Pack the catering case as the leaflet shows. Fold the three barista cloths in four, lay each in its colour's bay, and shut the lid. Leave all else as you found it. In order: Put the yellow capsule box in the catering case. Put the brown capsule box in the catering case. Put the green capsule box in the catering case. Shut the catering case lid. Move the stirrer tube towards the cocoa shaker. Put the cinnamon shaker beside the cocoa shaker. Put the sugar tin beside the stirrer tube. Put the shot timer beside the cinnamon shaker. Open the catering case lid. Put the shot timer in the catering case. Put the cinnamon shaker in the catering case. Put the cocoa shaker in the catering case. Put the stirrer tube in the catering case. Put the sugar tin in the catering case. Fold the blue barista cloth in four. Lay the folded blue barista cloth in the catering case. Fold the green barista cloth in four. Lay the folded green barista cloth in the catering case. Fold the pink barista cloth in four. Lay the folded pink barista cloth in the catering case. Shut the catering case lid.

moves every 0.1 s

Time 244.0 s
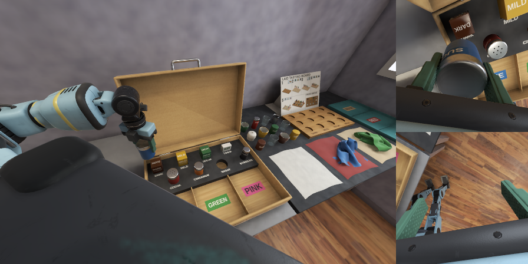C542 R638556271500600500590500456110e622502195 L445606337500600500596500473058e376553310 E526543

L549503506500509500500
L548505505500509500500
L547504506500509499500
L547503506500509499500
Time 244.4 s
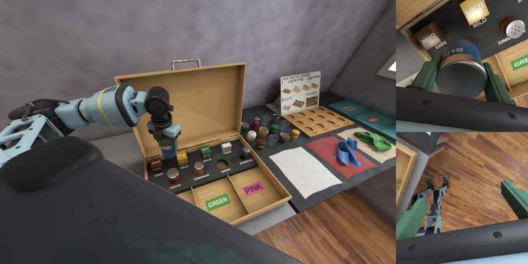C542 R638556271500600500590500456110e622502196 L467608340499600500592500460058e394559325 E526543

L548503506500509500500
L549503507500509500500
L549503507500509500500
L548503507501509499500e546502514
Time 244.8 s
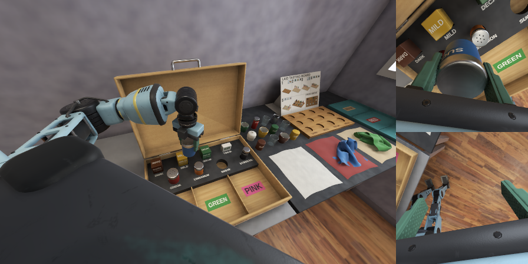C542 R638556271500600500590500456110e622502196 L491610343499600499584500446058e415563334 E526543

L547506507501508499500e545501510
L545509507500506500500
L544514508
L543519509
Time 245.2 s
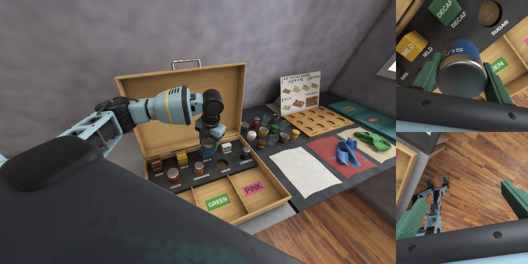C542 R638556271500600500590500456110e622502196 L509613347499600500579500439058e436565338 E526543

L542522508501500499500
L540524507
L531529505
L522535504
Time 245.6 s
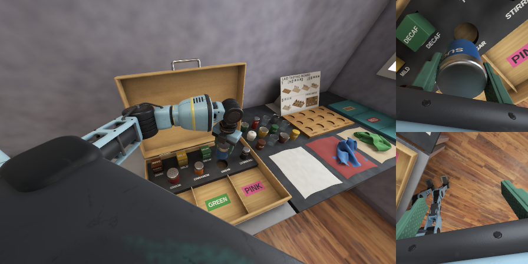C542 R638556271500600500590500456110e622502196 L528625350499600500579500439058e453570335 E526543

L511542503e514516493
L503542502
L499527500
L499509500
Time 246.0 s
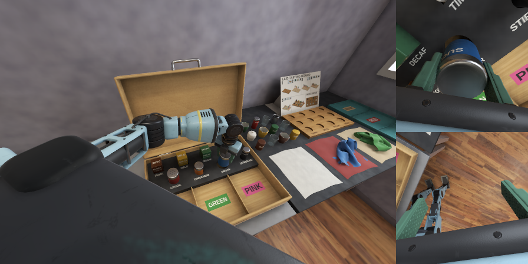C542 R638556271500600500590500456110e622502196 L531640350500600500579500439058e457577332 E526543

hold
hold
L499500500
L497501500
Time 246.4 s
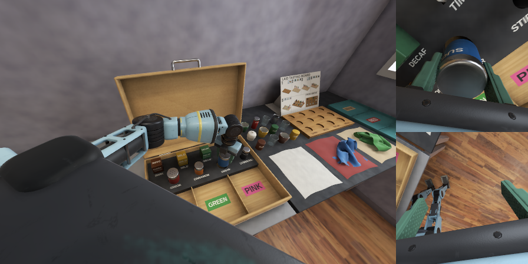C542 R638556271500600500590500456110e622502196 L531641351500600500579500439058e457577332 E526543

L496503500
L497504500
L498505501
L499505501
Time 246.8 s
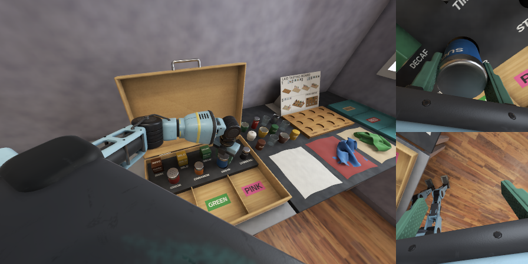C542 R638556271500600500590500456110e622502196 L530643351500600500579500439058e456578332 E526543

L499505500
L500505499
L500505500
L500505500
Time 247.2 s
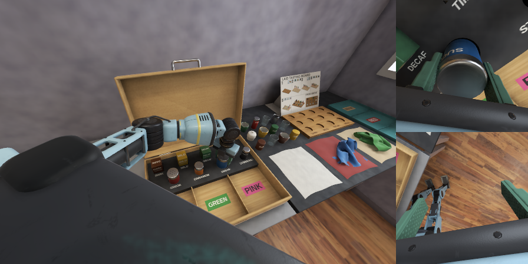C542 R638556271500600500590500456110e622502196 L530646351500600500579500439058e456579332 E526543

L500505500
L500505500
L500504500
L500504500
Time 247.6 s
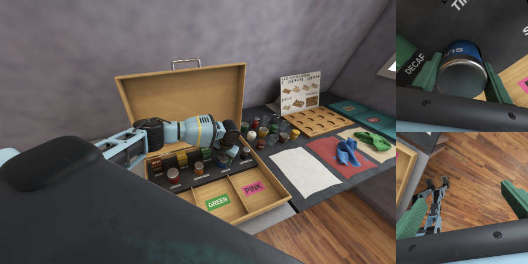C542 R638556271500600500590500456110e622502196 L530648351500600500579500439058e456580331 E526543

L500505500
L500505500
L500505500
L499505499
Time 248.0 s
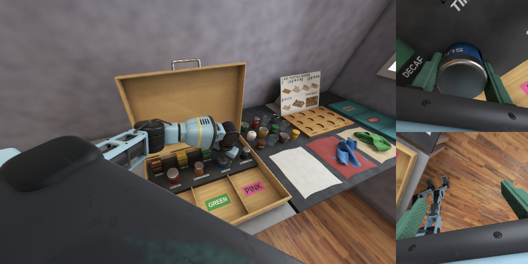C542 R638556271500600500590500456110e622502196 L530651351500600500579500439058e457581331 E526543

L499505499
L499505500
L499505500
L500499500
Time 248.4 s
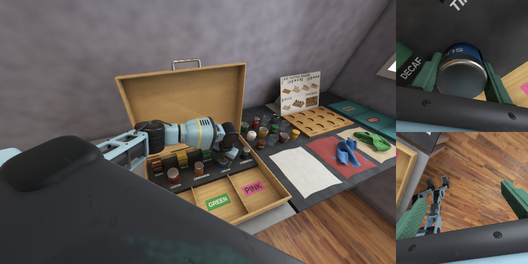C542 R638556272500600500590500456110e622502196 L530652351501600500579500439058e457582331 E526543

L499499500
hold
hold
hold
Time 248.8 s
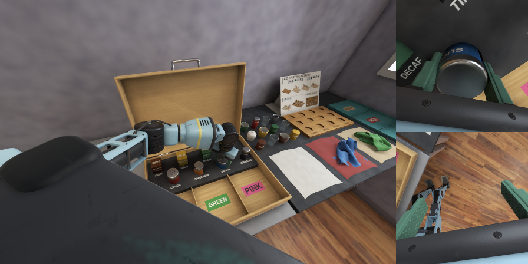C542 R638556271500600500590500456110e622502196 L530651351500600500579500439058e456582330 E526543

hold
L499500500500500501514
L499500499500500501511
hold
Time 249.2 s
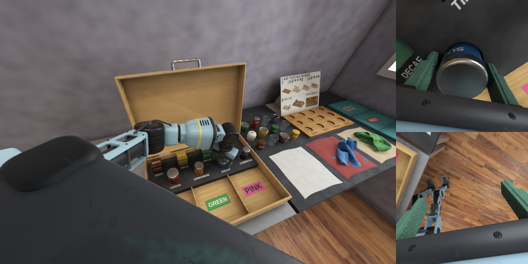C542 R638556271500600500590500456110e622502196 L530651351500600500579501439069e457582331 E526543

L500500500
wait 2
L500479500
L499457500
L496449500
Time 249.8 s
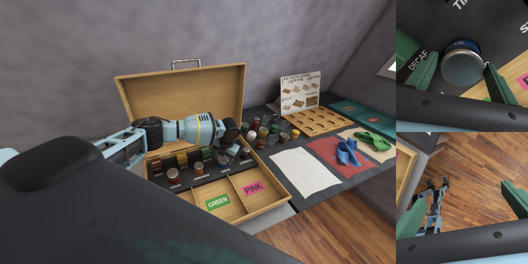C542 R638556271500600500590500456110e622502196 L529642351500600501579501439069e455578332 E526543

L493453497499500500503
L490453497e487477509
L487452496500500500494
L484455493
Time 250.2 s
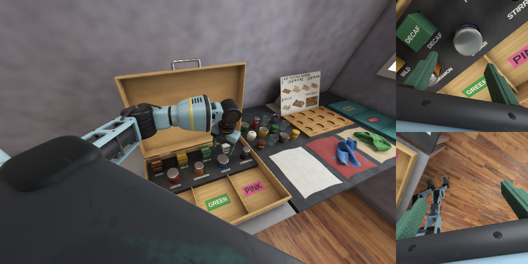C542 R638556272500600500590500456110e622502196 L525621350500600501579500439065e449568336 E526543

L481458490499498501497
L476461487499495501500
L471465485499493500497
L468467484499492500500e469484502
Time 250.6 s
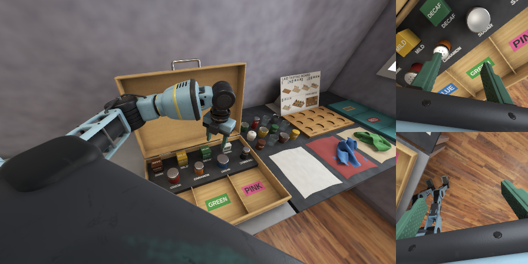C542 R638556272500600500590500456110e622502196 L517606345500600500582500443059e439562338 E526543

L467468484500492500496e468474502
L467467484500492500500e468472500
L470470485499492500500e471472497
L481481490e482480497
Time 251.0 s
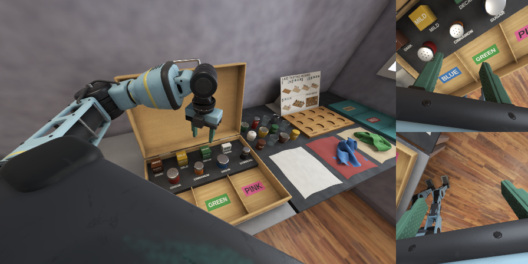C542 R638556271500600500590500456110e622502196 L501590337501600501589500455055e425551338 E526543

L494494496499498501500
L500501500
hold
hold
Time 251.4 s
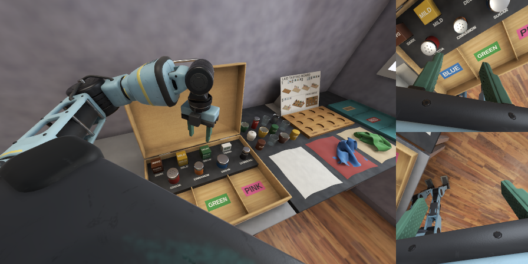C542 R638556271500600500590500456110e622502196 L499588336500600500590500456055e424549338 E526543

hold
B500499501
B498496503
B496492507
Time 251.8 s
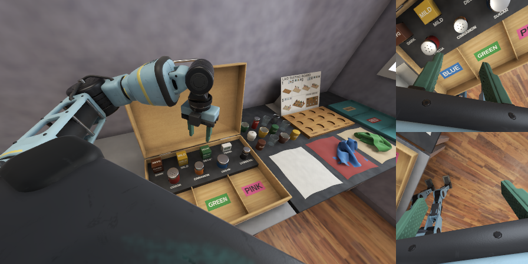C543 R638556271500600500590500456110e622502195 L499588336500600500590500456055e424549337 E526543

B495487512
B493483516
B491479518
B490476521
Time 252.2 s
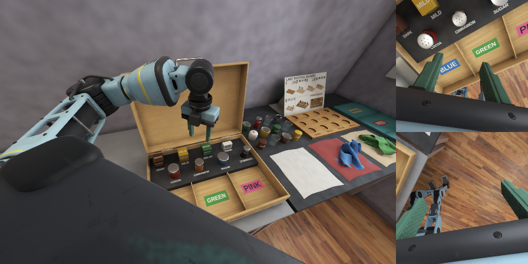C543 R638556271500600500590500456110e622502196 L499588336500600500590500456055e424549337 E526543

B489473525
B488470527
B487467529
B487465531
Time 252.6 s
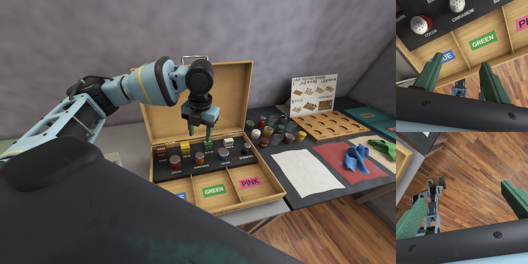C543 R638556271500600500590500456110e622502196 L499588336500600500590500456055e424549338 E526543

B486464533
B485463534
B485462534
B485462534
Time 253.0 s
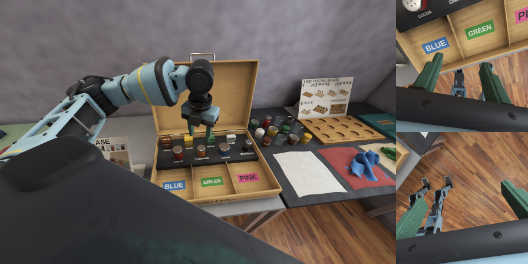C542 R638556271500600500590500456110e622502196 L499588336500600500590500456055e424549338 E526543

B485462534
B486464533
B487465531
B487467529
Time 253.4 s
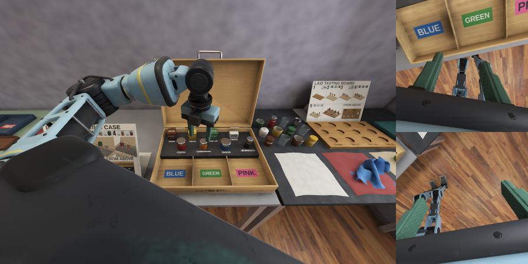C542 R638556271500600500590500456110e622502196 L499588336500600500590500456055e424549338 E526543

B488470527
B489473525
B490476522
B492479519
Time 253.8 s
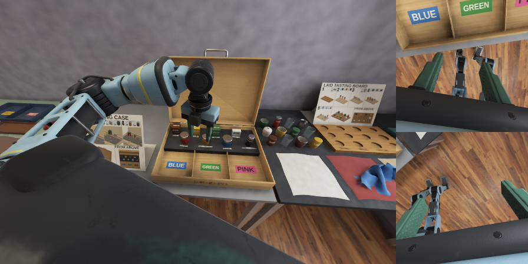C542 R638556271500600500590500456110e622502196 L499588336500600500590500456055e423549338 E526543

B493483515
B495487511
B496492508
B498496504
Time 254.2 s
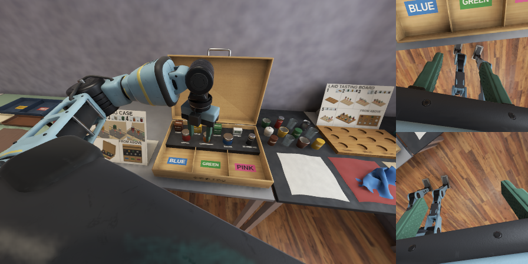C542 R638556271500600500590500456110e622502196 L499588336500600500590500456055e423549338 E526543

hold
B500498500
B501497501
B501495502
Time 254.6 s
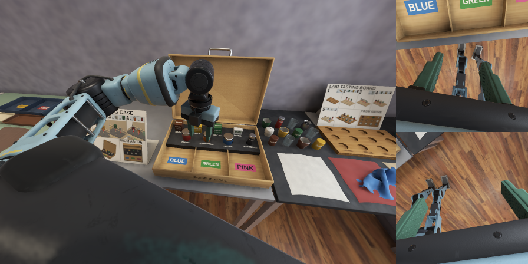C543 R638556271500600500590500456110e623502196 L499588336500600500590500456055e424549337 E526543

B501493502
B502491502
B502489502
B502488503
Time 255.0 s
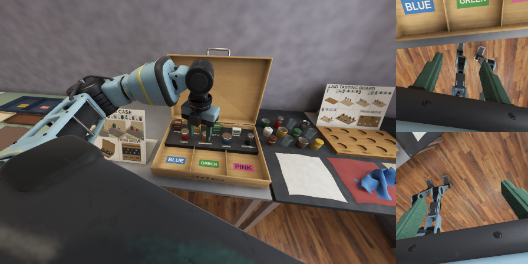C542 R638556271500600500590500456110e622502196 L499588336500600500590500456055e424549338 E526543

B503487503
B503485504
B503483504
B504482505
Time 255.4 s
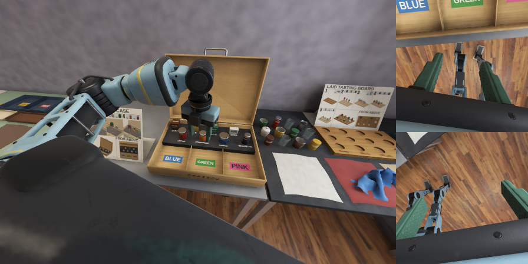C543 R638556271500600500590500456110e623502196 L499588336500600500590500456055e425549337 E526543

B504481505
B504479505
B505477505
B505476506
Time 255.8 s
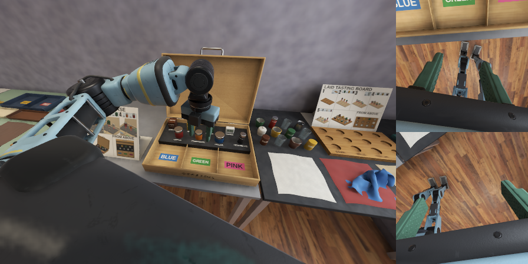C542 R638556271500600500590500456110e623502196 L499588336500600500590500456055e424549338 E526543

B505475506
B505473507
B506472507
B506471507
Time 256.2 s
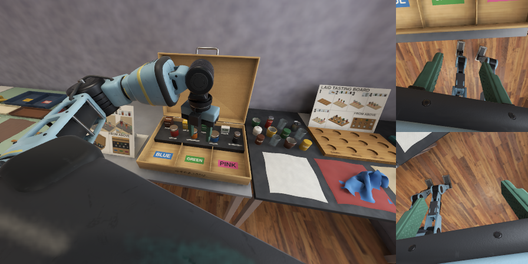C542 R638556271500600500590500456110e622502196 L499588336500600500590500456055e424549338 E526543

B506470507
B507469508
B507468508
B507466508
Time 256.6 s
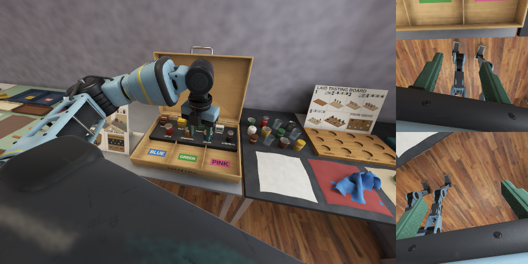C542 R638556271500600500590500456110e624502196 L499588336500600500590500456055e425549337 E526543

B507465509
B507465509
B507464509
B508464509
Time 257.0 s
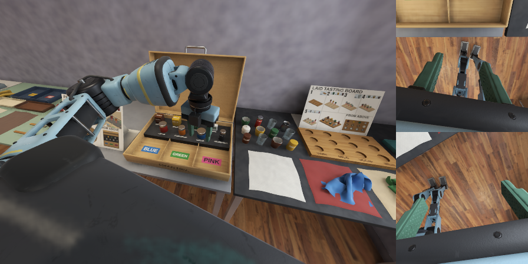C542 R638556271500600500590500456110e624502196 L499588336500600500590500456055e425549337 E526543

B508463509
B508462509
B508461510
B508461510
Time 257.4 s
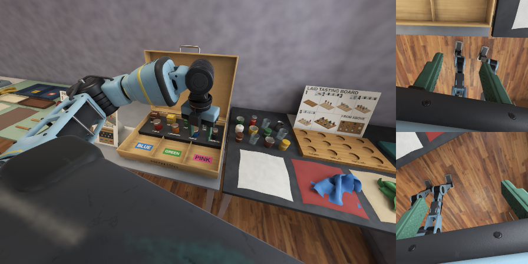C542 R638556271500600500590500456110e622502196 L499588336500600500590500456055e424549338 E526543

B508460510
B508460510
B508460510
B509460510
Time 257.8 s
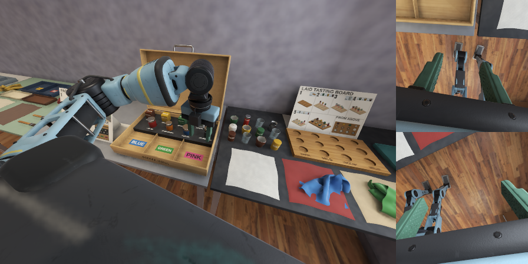C542 R638556271500600500590500456110e622502196 L499588336500600500590500456055e424549338 E526543

B509460510
B508460510
L500500500 B508460510
B508459510
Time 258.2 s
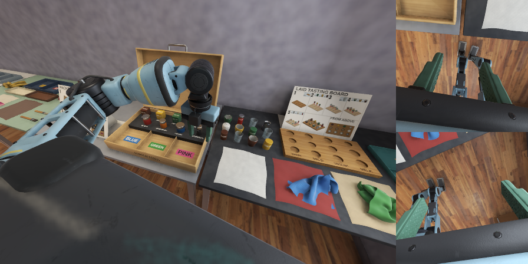C543 R638556271500600500590500456110e625502196 L499588336500600500590500456055e425549337 E526543

B508460509
B509460509
B509460510
B508461510
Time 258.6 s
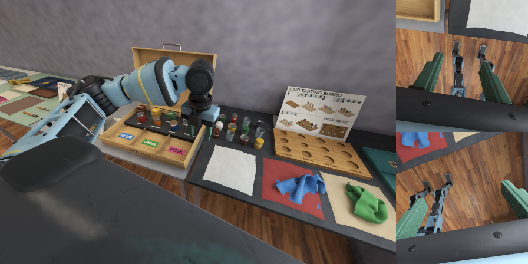C542 R638556271500600500590500456110e625502196 L499588336500600500590500456055e426549337 E526543

B508462510
B508462510
B508462509
B508463509
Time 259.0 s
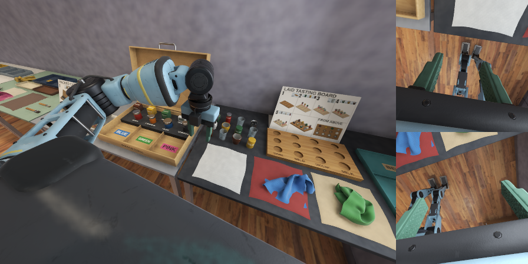C542 R638556271500600500590500456110e622502196 L499588336500600500590500456055e424549338 E526543

B507463509
B507464509
B507465508
B507466508
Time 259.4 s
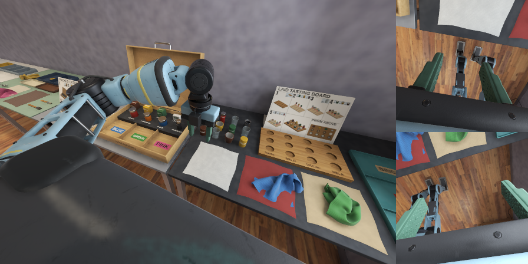C542 R638556271500600500590500456110e622502196 L499588336500600500590500456055e424549338 E526543

B507467508
B507468508
B506470508
B506471508
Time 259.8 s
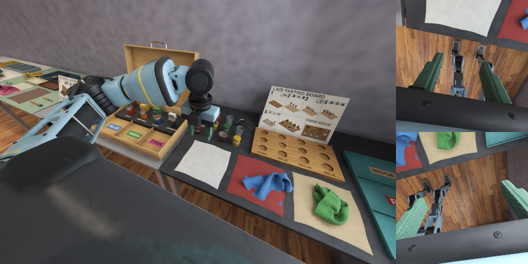C542 R638556271500600500590500456110e624502196 L499588336500600500590500456055e425549337 E526543

B506472507
B506472507
B505474506
B505475506
